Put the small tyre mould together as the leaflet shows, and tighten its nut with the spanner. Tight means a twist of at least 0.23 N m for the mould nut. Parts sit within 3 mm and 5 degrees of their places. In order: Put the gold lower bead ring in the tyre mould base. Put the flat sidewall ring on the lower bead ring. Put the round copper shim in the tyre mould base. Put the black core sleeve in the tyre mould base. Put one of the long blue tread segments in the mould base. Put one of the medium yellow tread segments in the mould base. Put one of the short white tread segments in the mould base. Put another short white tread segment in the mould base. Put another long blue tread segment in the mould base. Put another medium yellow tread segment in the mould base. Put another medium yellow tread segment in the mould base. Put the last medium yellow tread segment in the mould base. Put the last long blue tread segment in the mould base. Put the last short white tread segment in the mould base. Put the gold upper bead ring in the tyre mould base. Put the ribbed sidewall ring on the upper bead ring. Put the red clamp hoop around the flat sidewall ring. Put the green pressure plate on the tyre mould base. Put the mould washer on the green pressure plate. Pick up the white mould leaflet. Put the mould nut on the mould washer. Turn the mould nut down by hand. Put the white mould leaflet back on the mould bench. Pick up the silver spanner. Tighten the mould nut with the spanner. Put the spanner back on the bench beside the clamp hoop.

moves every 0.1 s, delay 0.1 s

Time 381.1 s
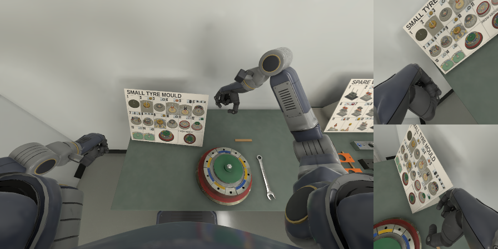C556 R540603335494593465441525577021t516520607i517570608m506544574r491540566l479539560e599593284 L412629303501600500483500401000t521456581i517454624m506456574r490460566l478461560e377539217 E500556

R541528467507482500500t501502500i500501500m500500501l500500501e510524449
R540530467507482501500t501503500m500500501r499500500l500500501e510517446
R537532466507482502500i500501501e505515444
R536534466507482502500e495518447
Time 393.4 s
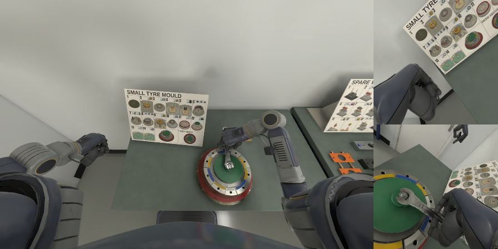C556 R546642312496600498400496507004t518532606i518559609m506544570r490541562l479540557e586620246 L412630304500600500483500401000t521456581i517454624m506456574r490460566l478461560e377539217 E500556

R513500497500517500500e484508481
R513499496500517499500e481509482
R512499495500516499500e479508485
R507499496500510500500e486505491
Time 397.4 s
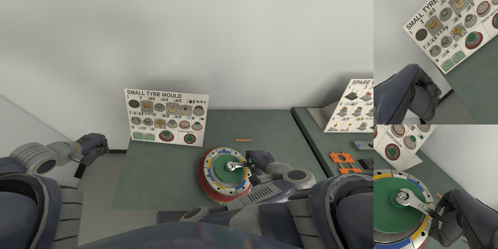C556 R567642292498600503493497600005t517532606i518560608m506544571r490541562l479540557e507615238 L412630303500600500483500401000t521456581i517454624m506456574r490460566l478461560e377539217 E500556

R501500501500496500500t500504498l500500499
R501499501501497500500t500502498i501494497
hold
R501500500500499501500
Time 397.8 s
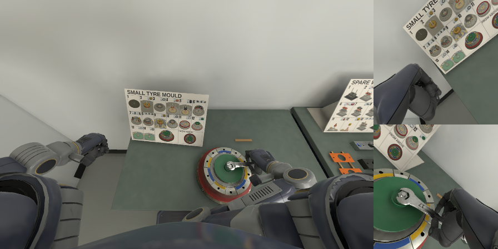C556 R567642293498600503489496599004t517532606i518560609m506544570r490541562l478540556e509616238 L412630304500600500483500401000t521456581i517454624m506456574r490460566l478461560e377539217 E500556

hold
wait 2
R501499499
R501499500t500501498m500500501l501500501
R501499500501500500500
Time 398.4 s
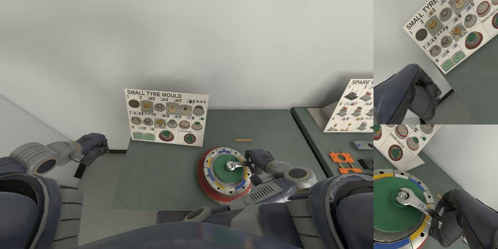C556 R567642293497600503489497599004t517532606i518560609m506544570r490541562l478540556e510617238 L412630304501600500483500401000t521456581i517454624m506456574r490460566l478461560e377539217 E500556

hold
Rt500503498
hold
Rt500504497i501493497m500500499l500500499
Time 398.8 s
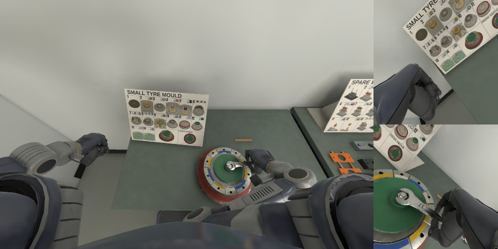C556 R567642294497600504489496599004t517532606i519560608m506544570r490541562l479540557e510617238 L412630304500600500483500401000t521456581i517454624m506456574r490460566l478461560e377539217 E500556

R503499500t500502498i501495498
R506499501
R507500502
R508500502t500503497i501493496e512507496
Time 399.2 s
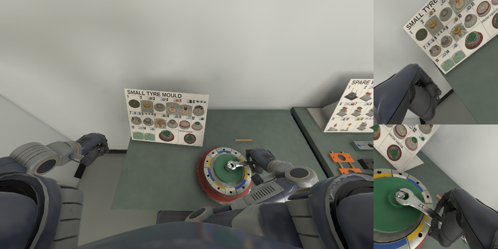C556 R569642294498600504489496599004t517532606i519560609m506544570r490541562l479540556e511618238 L412630304501600500483500401000t521456581i517454624m506456574r490460566l478461560e377539217 E500556

R508500502t499501498i500495497e514508495
R508499502
R506499500
hold
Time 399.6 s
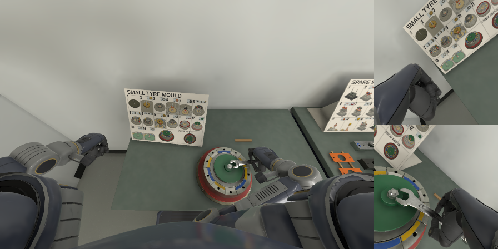C556 R572642295497600504489496599005t517532606i518559608m506544570r490541562l479540556e517621237 L412629304500600500483500401000t521456581i517454624m506456574r490460566l478461560e377539217 E500556

R501500499
Rt501502498m500500501l500500501
hold
R504497500
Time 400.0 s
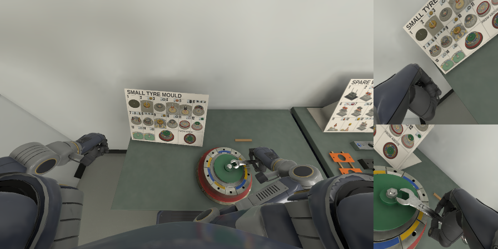C556 R572642295497600504489496599005t517532606i518559608m506543570r490541562l479540556e517621237 L412629304500600500483500401000t521456581i517454624m506456574r490460566l478461560e377539217 E500556

R510492502
R513491509500497500500
R512494518500492500500
R511498527500488500500
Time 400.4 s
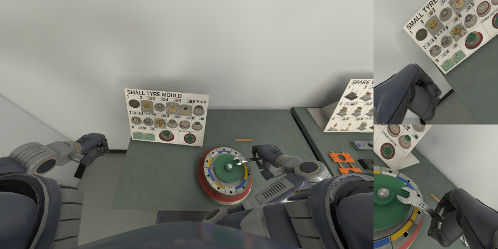C556 R576639299498600504485496599005t518532606i518559608m506543570r490541562l479540557e525624238 L412629304501600500483500401000t521456581i517454624m506456574r490460566l478461560e377539217 E500556

R511499536500484500500
R512500541501481500500
R513501543501479500500
R514503537501478500500
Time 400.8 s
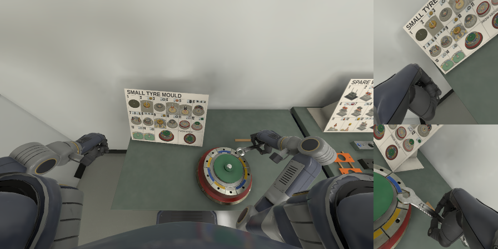C556 R580639315497600502460497592005t518532606i518559608m506543570r490541562l479540557e553629239 L412629304501600500483500401000t521456581i517454624m506456574r490460566l478461560e377539217 E500556

R515507525502476500500
R515512509502474501500e537488509
R514516492502473501500
R513519477502473500500
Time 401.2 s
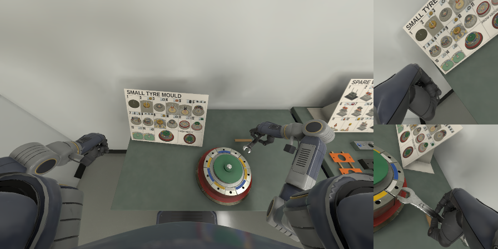C556 R586644323496600502428496570005t518532606i518559608m506543570r490541562l479540557e577625245 L412630303500600500483500401000t521456581i517454624m506456574r490460566l478461560e376539217 E500556

R512521467501473500500
R511522462501476500500
R510522460500479500500
R509521459500479500500
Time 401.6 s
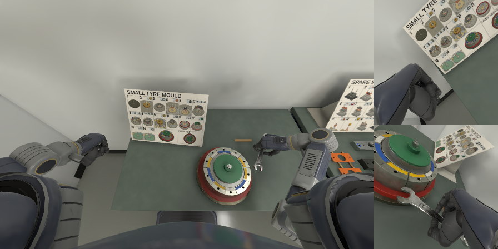C556 R591654309495600502407494537005t518532606i518559608m506543570r490541562l479540557e580623243 L412630304500600500483500401000t521456581i517454624m506456574r490460566l478461560e376539217 E500556

R509521459500479500500e501499486
R508520462500480500500e509496480
R508519465500481500500t499502499e513493479
R506517473499486500500e508494484
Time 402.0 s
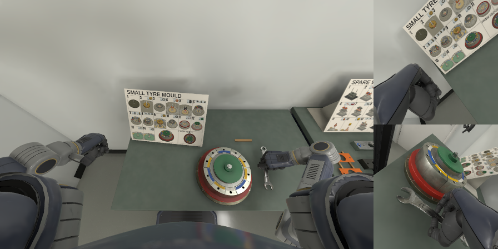C556 R595663292494600501400494507005t518532606i518559608m506543570r490541562l479540557e580623236 L412629304500600500483500401000t521456581i517454624m506456574r490460566l478461560e376539217 E500556

R503516484e501498491
R501514492
R501511496500500500500
R500509499
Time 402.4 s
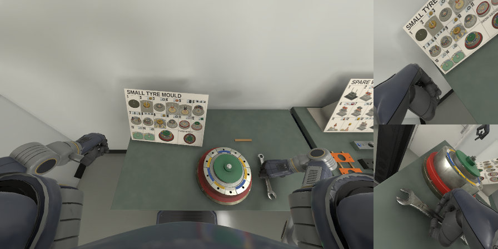C556 R596670286494600500400494498005t517532607i518559608m506543570r490541562l479540557e581622231 L412629304500600500483500401000t521456581i517454624m506456574r490460566l478461560e376539217 E500556

R500509500
R500506499
R500502499
hold
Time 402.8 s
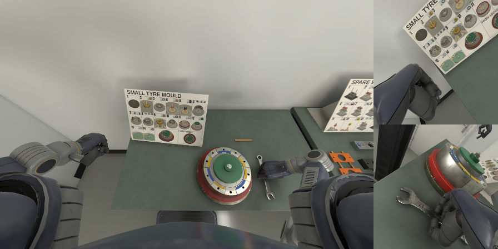C556 R596674286494600500400494498004t517532606i518560609m506543570r490541562l479540557e581622231 L412629304500600500483500401000t521456581i517454624m506456574r490460566l478461560e376539217 E500556

hold
R500501499t500501499i501497499
Rt500501500i500499500
Rt500498500i500502500
Rt500496501i499503500
Rt500495500i500504500
Rt499492501i499509499m500500501r500500501l500500501
